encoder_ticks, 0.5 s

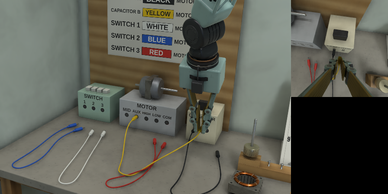R joints 54 34 111 -26 22 59, 452 -678 92, 2 -31 -95, -100 0 -2, 11. Torso joints 10. Camera 235 325 545, 36 -87 -34, -92 -39 3
2664,2435,3307,1755,2299,2715,11,10

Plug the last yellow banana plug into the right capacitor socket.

2671,2455,3306,1720,2289,2743,0,10
